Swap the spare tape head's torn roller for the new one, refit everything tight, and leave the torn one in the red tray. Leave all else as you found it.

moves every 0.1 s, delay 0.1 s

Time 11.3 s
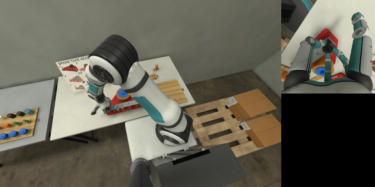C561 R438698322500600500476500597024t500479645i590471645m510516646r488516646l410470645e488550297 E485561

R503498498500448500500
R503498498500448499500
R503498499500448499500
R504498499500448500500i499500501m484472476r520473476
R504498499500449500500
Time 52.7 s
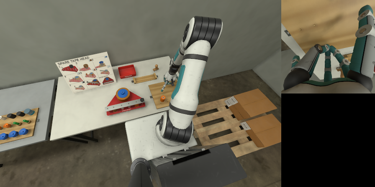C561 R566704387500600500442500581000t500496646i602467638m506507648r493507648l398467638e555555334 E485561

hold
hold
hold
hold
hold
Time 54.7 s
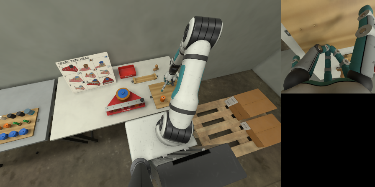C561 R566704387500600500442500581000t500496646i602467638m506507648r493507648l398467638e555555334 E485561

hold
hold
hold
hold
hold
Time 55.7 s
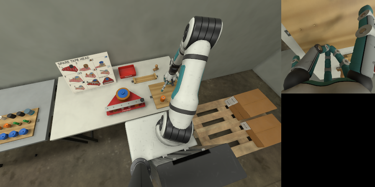C561 R566704387500600500442500581000t500496646i602467638m506507648r493507648l398467638e555555334 E485561

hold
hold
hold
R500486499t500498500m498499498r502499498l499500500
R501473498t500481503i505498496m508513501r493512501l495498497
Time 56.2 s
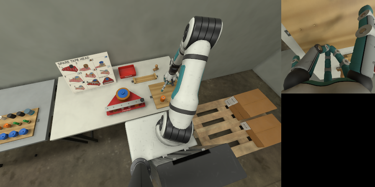C561 R566702387500600500442500581000t500496646i602467638m507507648r493507648l398467637e555554332 E485561

R502461495500503500500t500464502i509497493m520529501r481528501l491497493
R505457489500508500500t500464500i510497492m520530499r479530500l491497492
R512466474500517500500t500472498m516523498l495498495
R518480461500526500500l496499496
R521490455500531500500m504505499
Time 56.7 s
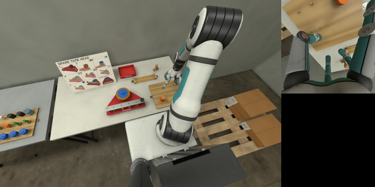C561 R570685379500600500458500591073t500456647i612464630m526536647r474536648l391464632e554543320 E485561

R521494453499532500500r499502499
R520495454499531500500
R519495457500529500500
R516496465500524500500
R511497475499517500500
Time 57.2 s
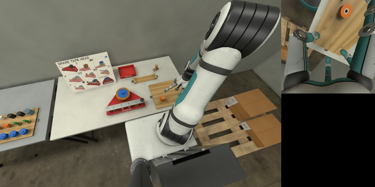C561 R581682356500600501514499599080t500452647i612464630m528539646r472539646l390465632e557535305 E485561

R506498487499508500500
hold
hold
hold
hold
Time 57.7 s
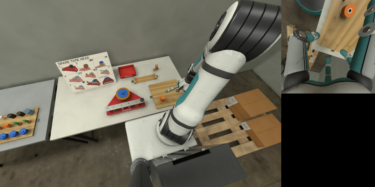C561 R583681351500600500525500597080t500452647i612464630m528539646r472539646l390465632e558534301 E485561

hold
R499500500
hold
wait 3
B500502500
B499505500
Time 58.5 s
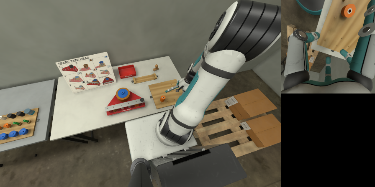C561 R583682351500600500524500597080t500452647i612464630m528539646r472539646l390465632e557534302 E485561

B498508500
B498510500
B498513500
B498516500
B497518500
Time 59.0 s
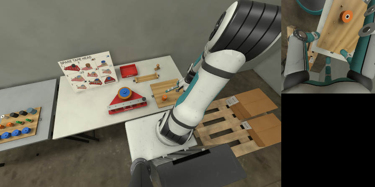C561 R583682351499600500524500597080t500452647i612464630m528539646r472539646l390465632e558534302 E485561

B497520501
B496523501
B496525500
B495527500
B495530500
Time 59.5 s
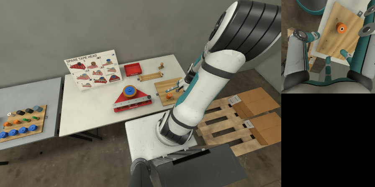C561 R583682351500600500524500597080t500452647i612464630m528539646r472539646l390465632e559534302 E485561

B494533500
B494535500
B494536501
B494538501
B493541500
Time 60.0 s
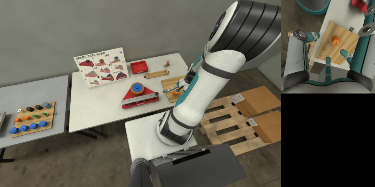C561 R583682351500600500524500597080t500452647i612464630m528539646r472539646l390465632e557534302 E485561

B493543500
B492545501
B492547501
B492549500
B492550500
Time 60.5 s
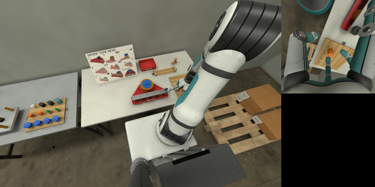C561 R583682351500600500524500597080t500452647i612464630m528539646r472539646l390465632e560534303 E485561

B491552501
B491554501
B490555501
B490556500
B490558500
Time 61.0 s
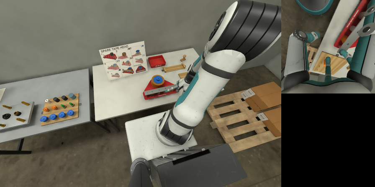C561 R583682351500600500524500597080t500452647i612464630m528539646r472539646l390465632e560534303 E485561

B490559501
B490560501
B490561501
B490562501
B489563500
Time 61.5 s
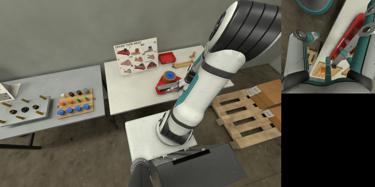C561 R583682351500600500524500597080t500452647i612464630m528539646r472539646l390465632e561534303 E485561

B489564500
B489564501
B489565501
B489566501
B489566501
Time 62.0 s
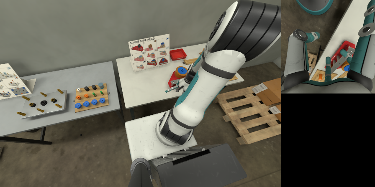C561 R583682351500600500524500597080t500452647i612464630m528539646r472539646l390465632e561534303 E485561

B489566501
B489566500
B489566500
B489566501
B489566501
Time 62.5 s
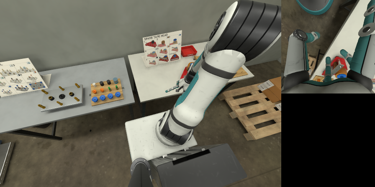C561 R583682351500600500524500597080t500452647i612464630m528539646r472539646l390465632e561534303 E485561

B489566501
B489565501
B489565501
B489564500
B489563500
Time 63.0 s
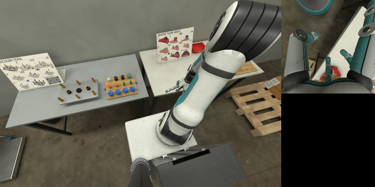C561 R583681351500600500524500597080t500452647i612464630m528539646r472539646l390465632e558534302 E485561

B489563501
B489562501
B490561501
B490560501
B490559500
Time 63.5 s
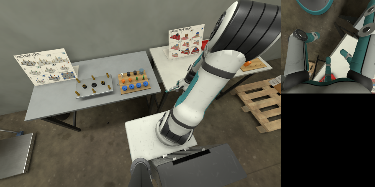C561 R583681352500600500524500597080t500452647i612464630m528539646r472539646l390465632e561534303 E485561

B490558500
B491556501
B491555501
B491553500
B491552500
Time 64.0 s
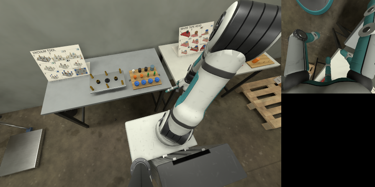C561 R583682351500600500524500597080t500452647i612464630m528539646r472539646l390465632e560534303 E485561

B491550501
B492549501
B492547500
B493545500
B493542501
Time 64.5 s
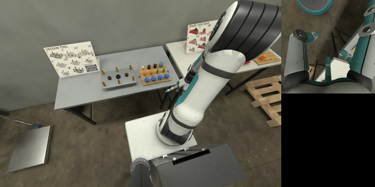C561 R583681351500600500524500597080t500452647i612464630m528539646r472539646l390465632e560534303 E485561

B493540501
B493538500
B494537500
B494535501
B495532501
